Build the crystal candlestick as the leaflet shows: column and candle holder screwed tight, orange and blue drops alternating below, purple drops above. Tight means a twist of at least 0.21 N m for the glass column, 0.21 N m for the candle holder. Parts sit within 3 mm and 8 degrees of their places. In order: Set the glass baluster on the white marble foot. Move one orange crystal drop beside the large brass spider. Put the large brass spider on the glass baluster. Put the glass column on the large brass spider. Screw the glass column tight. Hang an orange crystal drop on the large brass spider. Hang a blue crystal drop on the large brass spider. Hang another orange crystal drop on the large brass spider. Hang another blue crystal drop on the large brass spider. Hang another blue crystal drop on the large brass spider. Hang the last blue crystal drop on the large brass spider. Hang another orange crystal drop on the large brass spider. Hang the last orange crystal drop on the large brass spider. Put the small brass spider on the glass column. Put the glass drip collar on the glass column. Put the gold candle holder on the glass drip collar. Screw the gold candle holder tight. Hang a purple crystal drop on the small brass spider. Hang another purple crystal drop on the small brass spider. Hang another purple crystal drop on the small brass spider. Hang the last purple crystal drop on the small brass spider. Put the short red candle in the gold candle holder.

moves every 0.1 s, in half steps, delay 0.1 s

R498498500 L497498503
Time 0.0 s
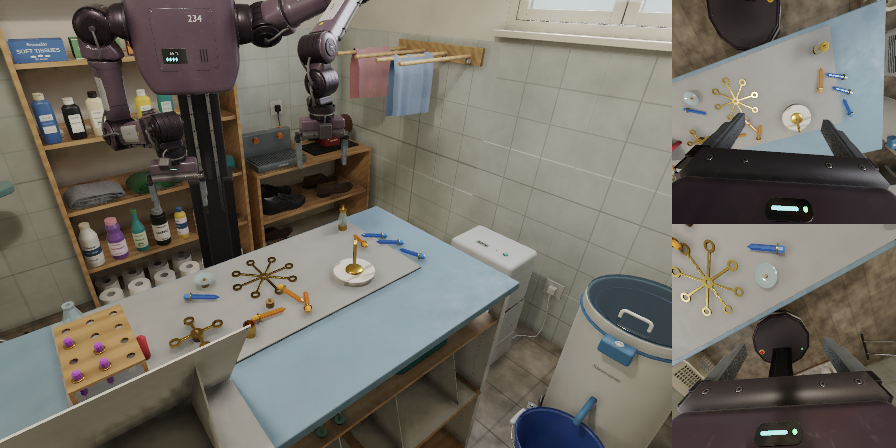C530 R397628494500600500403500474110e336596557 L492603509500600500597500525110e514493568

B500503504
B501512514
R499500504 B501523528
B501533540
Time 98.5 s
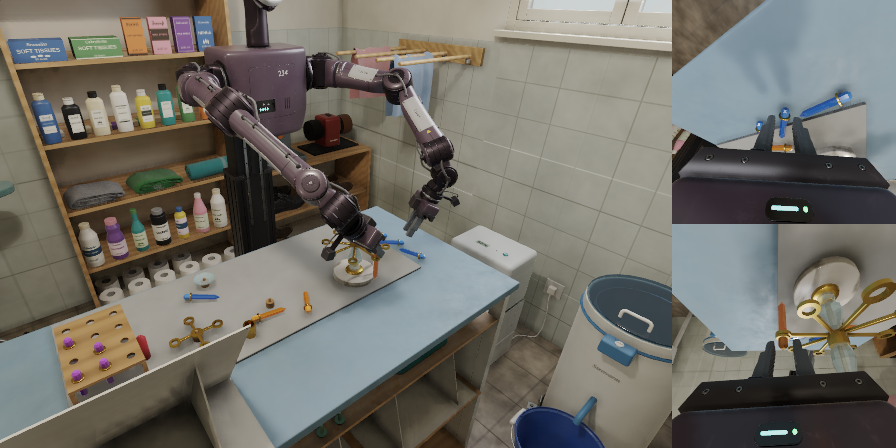C530 R528646468546577543430502571025e436562493 L558667526459591497508500400024e550564588

L484542500
L488528501
L492516500
L494508501
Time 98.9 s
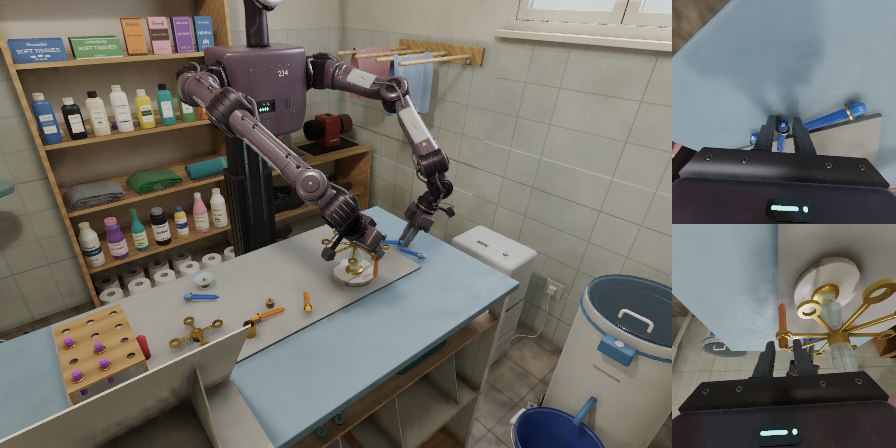C530 R528646468546577543430502571025e436562493 L556675526458591497507500400024e548570585

hold
L497500503
L497500503500500500483
hold
hold
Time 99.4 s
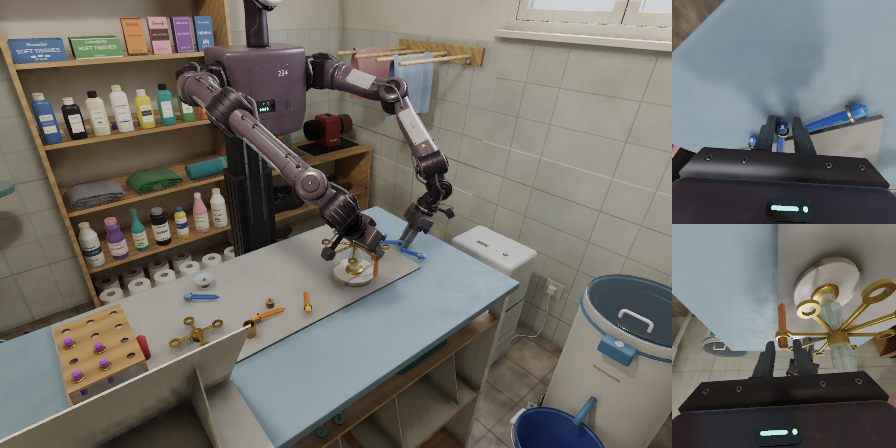C530 R528646468546577543430502571025e436562493 L556676526458591497507500400024e547571584

hold
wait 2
L497498503
L499488504
L502476508
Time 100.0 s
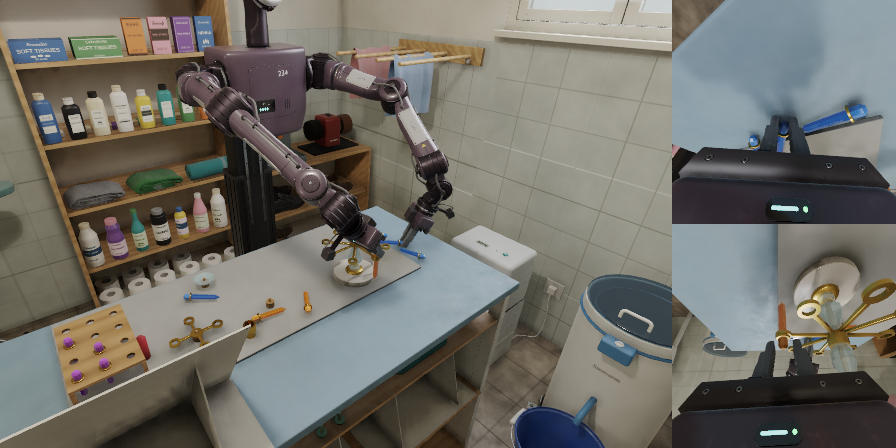C530 R528646468546577543430502571025e436562493 L556676525458591497507500400014e547571584

L506466507
L506464507
L503474503
L500486502
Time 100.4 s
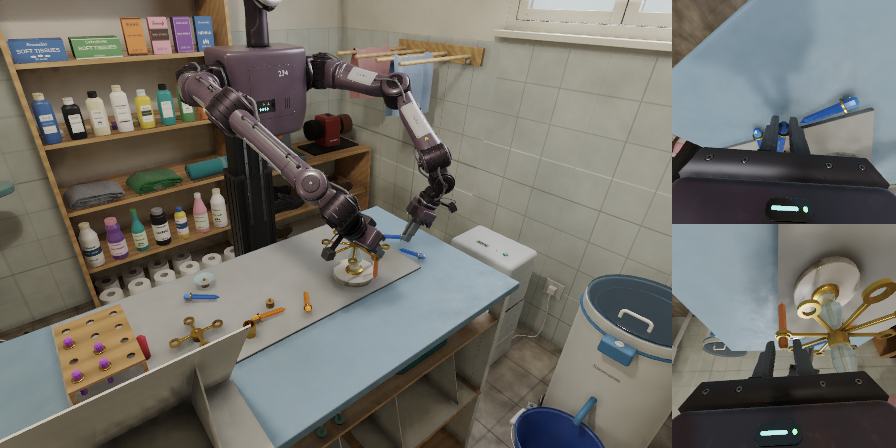C530 R528646468546577543430502571025e436562493 L557670526459591497507500400014e549566587

L498492502
hold
hold
hold
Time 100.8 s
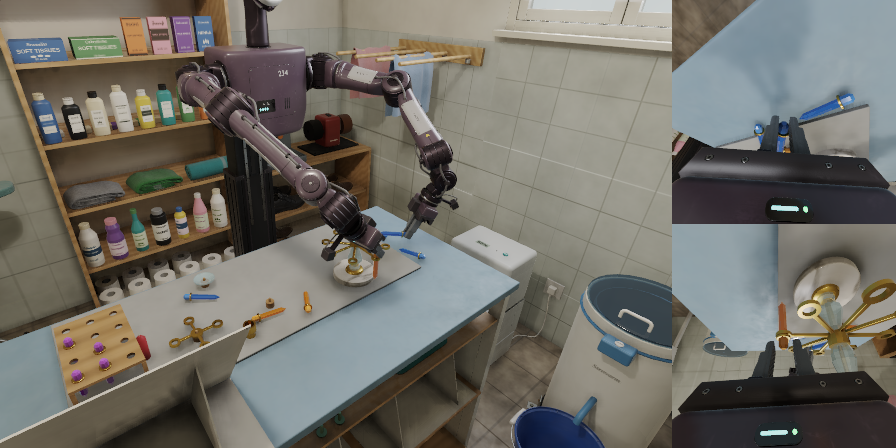C530 R528646468546577543430502571025e436562493 L558668526458591497507500400014e549565587

hold
hold
L494498501
hold
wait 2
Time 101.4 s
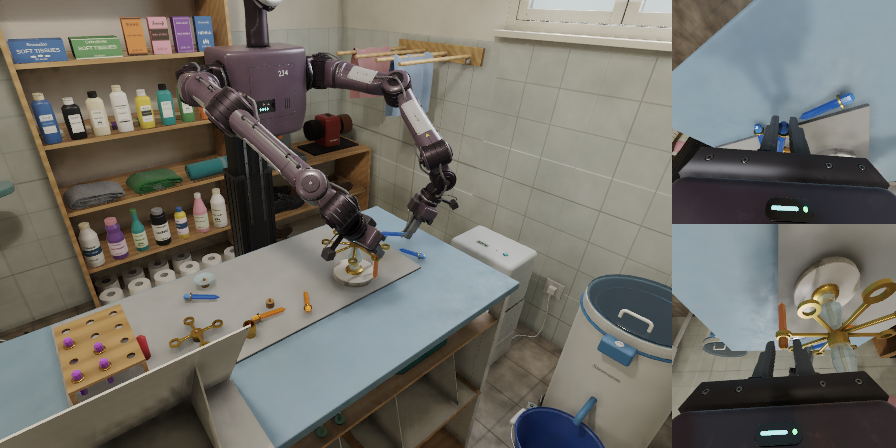C530 R528646468546577543430502571025e436562493 L558668526458591497507500400014e549565587

R492488502 L492492500495502497500
R487474497 L485484495487508495500
R481454490503506503500 L477472491475514489500
R474442483507516511500 L468460485463520484500
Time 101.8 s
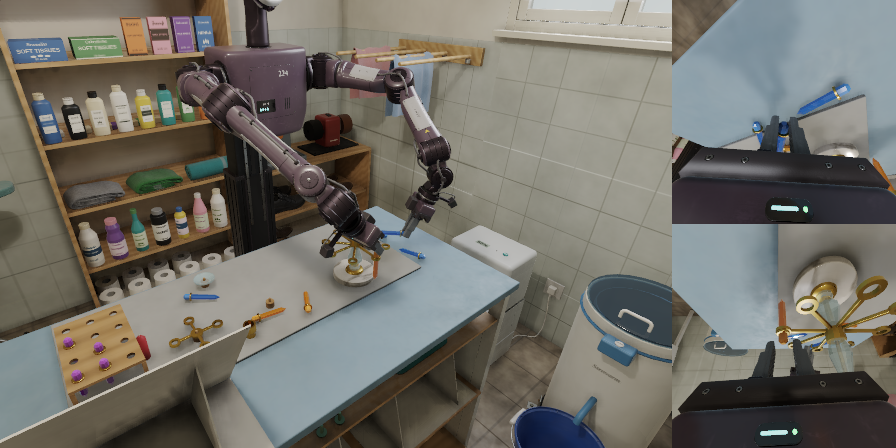C530 R527642467546578543431502572025e435559492 L556666525461592492503493400014e552564590

R467452481512536524500e487474495 L460448476454528478500
R456474479516554535500e486482493 L452442470449532473500
R445500475519564539500e484492491 L448438469450532468500
R437520467517568539500 L446434469451532464500
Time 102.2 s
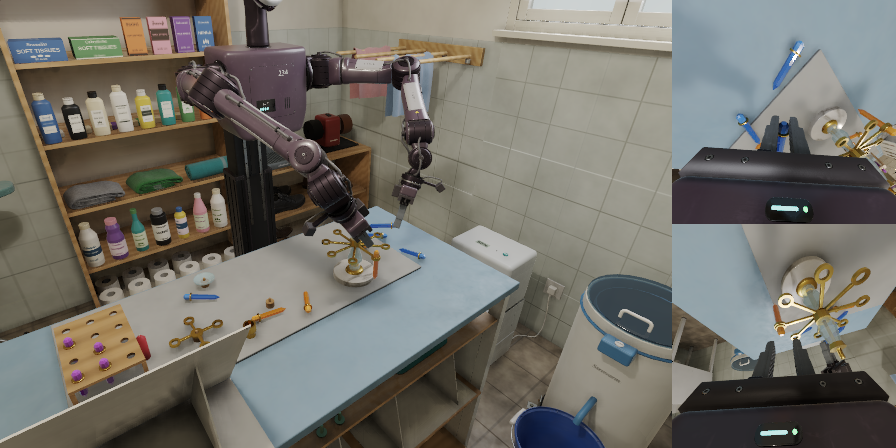C530 R519634462543582537458482589025e429551490 L547655519474590466477460411014e559557609

R433534466517570537500 L448434469451532458500
R435536466514572536500 L452434470455530455500e501484533
R437536465514572534500 L453434474458526452500e500486518
R437536467513572530500 L453436476460524450500e500492510
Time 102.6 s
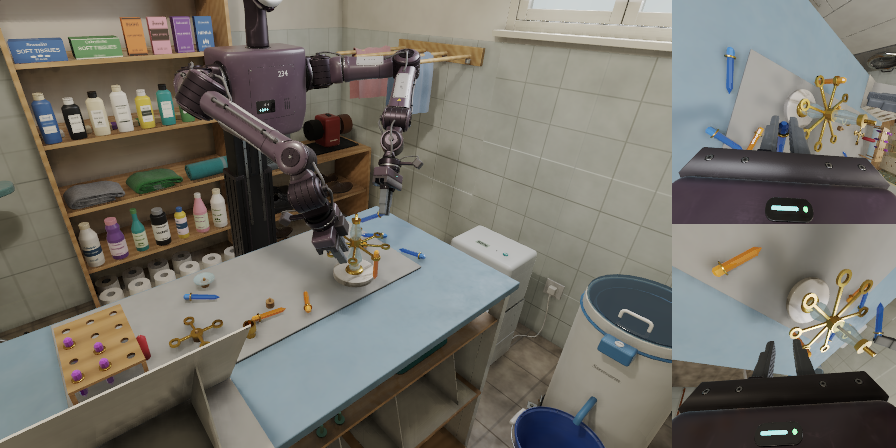C530 R505642454536590526518466592025e423551487 L536641513490579440443446438014e560553620

R437536467510574526500 L453436476463522447500e499492496
R433538468508576527500 L455438473466520442500e498494484
R435536467507576523500 L455442471468518440500
R442538470506574519500 L455452475470514439500e498522464
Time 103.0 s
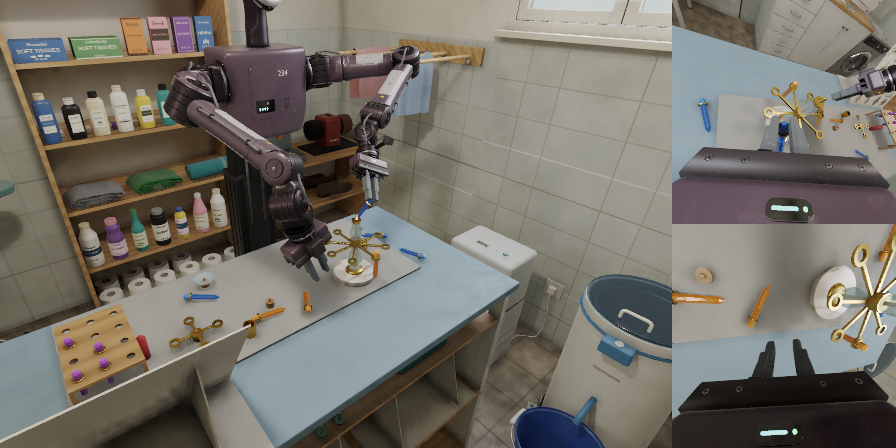C530 R491650447529595514571469563025e416555485 L526626507508559420414463464014e560551621

R454538480504564518500 L463474482473510445500e499536459
R469534489503552514500 L472496486479506453500e495544450
R484524493502536508500 L486510491486502466500e494546454
R489520498501520504500 L493516495491500477500e492542465
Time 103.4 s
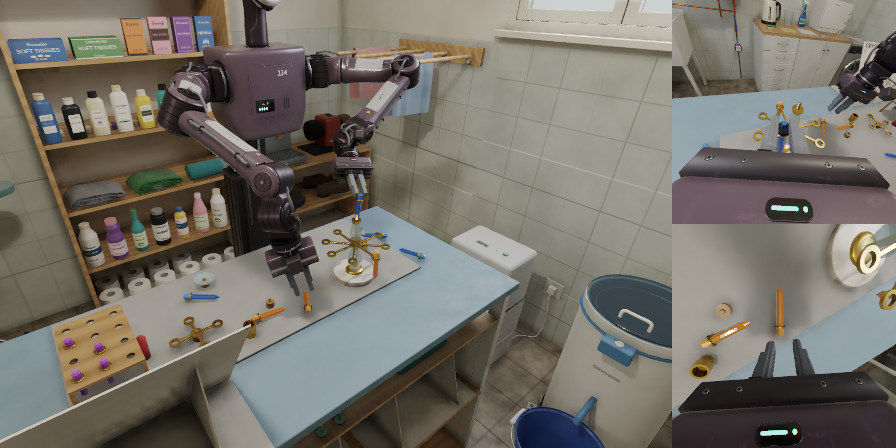C530 R482658442523597506595477523025e412560484 L518623503521538410404493474014e560557612

R496510501498508500500 L498512498495500489500e498528480
R497510505498502500500 L497508503e501520496
L498502502e502510500
R499500504500500500500 Le502506500
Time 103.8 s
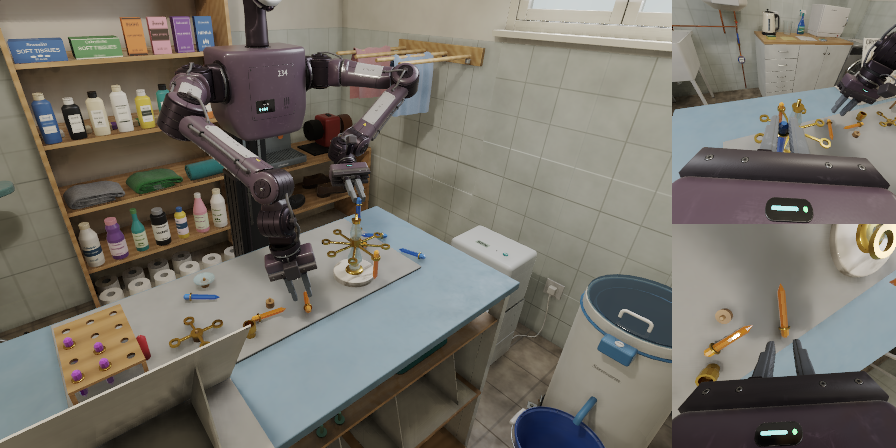C530 R481661442522597504596478517025e412562484 L518625502524534409403500474014e559563608

hold
hold
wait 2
R500496502 L499500504
L501500504
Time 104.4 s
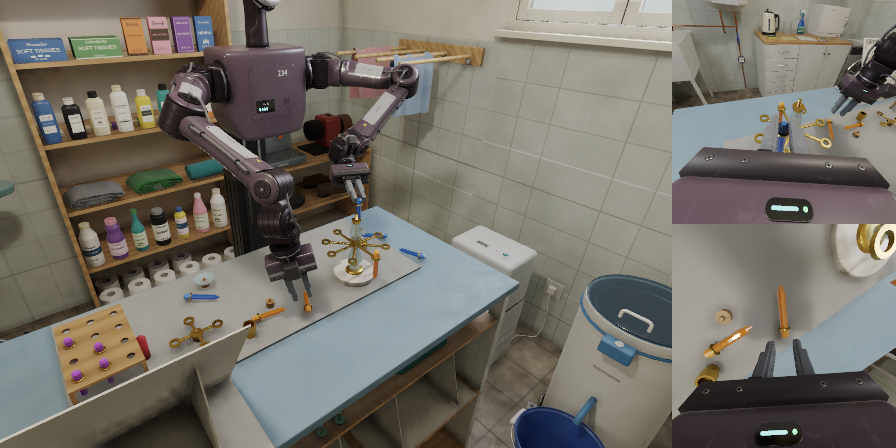C530 R482661442522597505596478517025e412563484 L518625502524534409403499474014e559564608

R501498504
hold
hold
hold
L499508506
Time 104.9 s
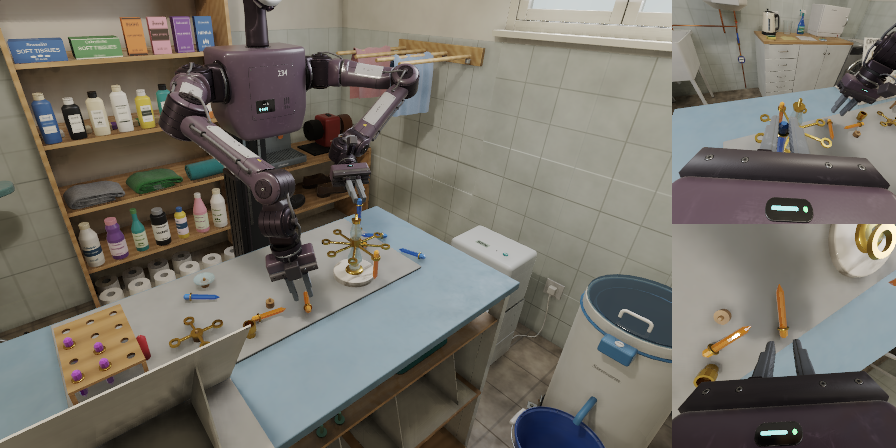C530 R482661442522597504596478517025e412563484 L518625502524534409403499474014e559564608

L500518510e498522509
L500528508e497536507
L501538504498500500500e495544503
L500550502e491558506
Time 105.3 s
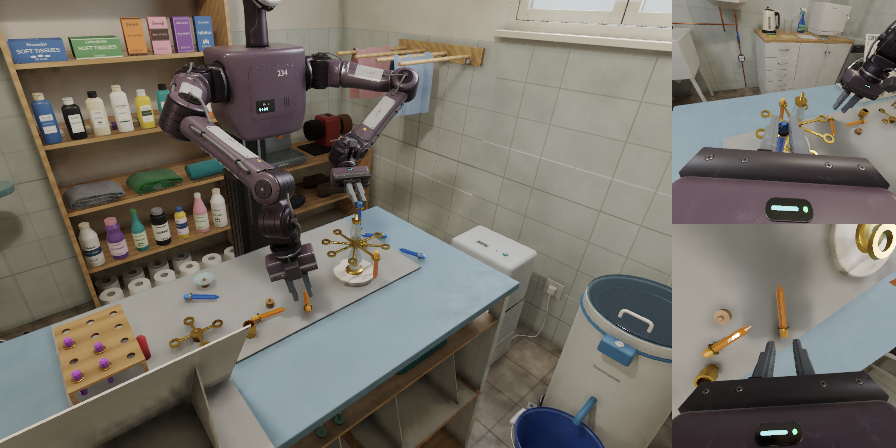C530 R482661442522597505596477517025e412563484 L519629503524534409403499474014e558568609

L502560502e489560507
R498498502 L503556503e487548499
L501542504
L499526504
